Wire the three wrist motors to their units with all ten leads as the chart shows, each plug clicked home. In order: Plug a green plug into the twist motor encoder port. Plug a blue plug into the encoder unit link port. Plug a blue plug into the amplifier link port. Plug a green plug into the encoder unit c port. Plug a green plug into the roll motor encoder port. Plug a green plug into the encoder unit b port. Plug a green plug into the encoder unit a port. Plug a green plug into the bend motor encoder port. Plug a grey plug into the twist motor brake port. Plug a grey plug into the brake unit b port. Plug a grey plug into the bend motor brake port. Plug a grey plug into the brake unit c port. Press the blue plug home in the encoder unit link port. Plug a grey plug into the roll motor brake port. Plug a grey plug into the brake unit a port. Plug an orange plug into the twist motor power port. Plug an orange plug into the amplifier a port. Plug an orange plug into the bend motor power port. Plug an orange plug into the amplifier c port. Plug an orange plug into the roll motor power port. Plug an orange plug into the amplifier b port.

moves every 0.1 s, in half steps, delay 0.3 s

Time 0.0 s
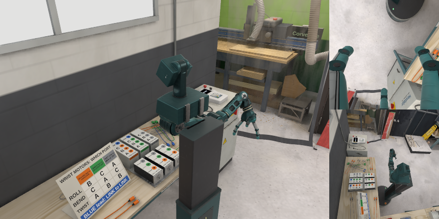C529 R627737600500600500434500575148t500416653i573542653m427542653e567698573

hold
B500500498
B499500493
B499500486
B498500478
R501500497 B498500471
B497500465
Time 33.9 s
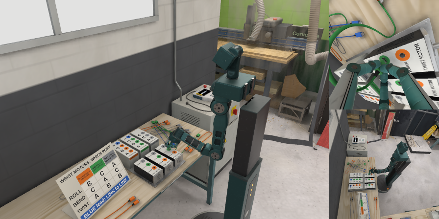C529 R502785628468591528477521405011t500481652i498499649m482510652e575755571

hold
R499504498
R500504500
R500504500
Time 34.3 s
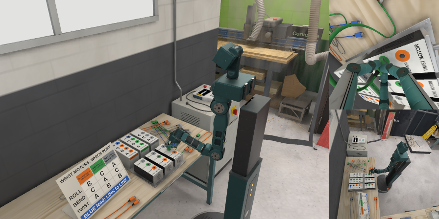C529 R502786628468591528477521405011t500481652i498499649m482510652e575755571

R500506500t500518491i485491487m522487486
R500508500t500520489i482490484m525485484
Rt500522488i480489482m527484482
R498498501
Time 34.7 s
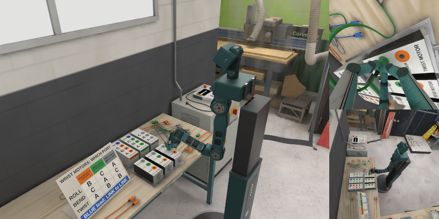C529 R502786628468590528477521405011t500481652i498499649m483510652e575755571

Ri481489483
hold
hold
hold
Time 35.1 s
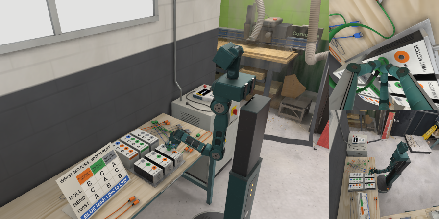C529 R502786628468591528477521405011t500482652i498499649m483510652e576755571

hold
hold
R500500500
hold
R500502500
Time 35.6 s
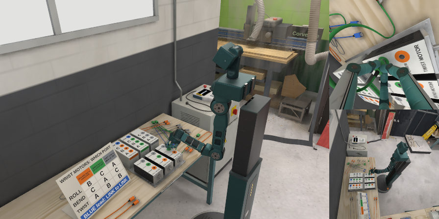C529 R502786628468591528477521405011t500482652i498499649m483510652e575755571

R500504500t500517492i487492490m521488488
hold
R498506501t500519490i484491487m523486485
Rt500521488i482490484m526484483
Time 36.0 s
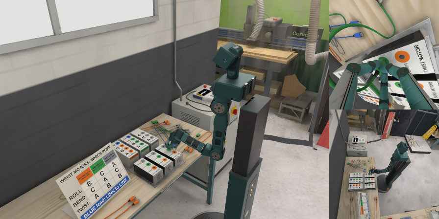C529 R502786628468591528477521405011t500482652i497499649m483510652e575755571

R500506500t500522488i481489483m527484482
R500506500m527484482
R498508501m527484482
hold
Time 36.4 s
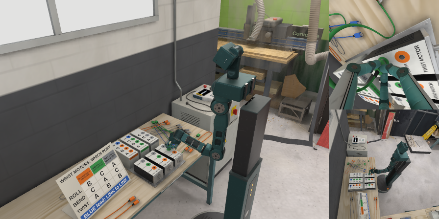C529 R502786628468590528477521405011t500482652i497499649m483510652e576755571

R498508501
R498510501
hold
R498510501
hold
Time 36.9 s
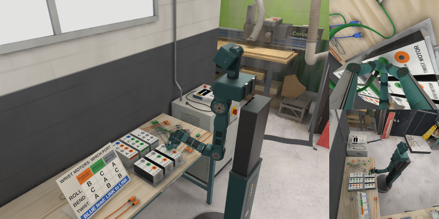C529 R502787628468590528477521405011t500482652i497498648m483510652e576755571

R498512501
R497512503
R497512503t500522488i482490485m527483482
R497514503
hold
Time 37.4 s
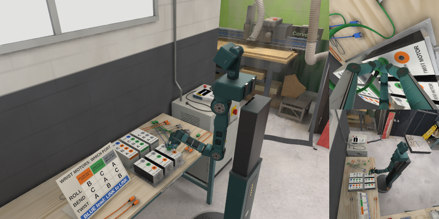C529 R502787628468590528477522405011t500482652i497498648m483510652e576755571

R499514503
R498512501
R496512502
hold
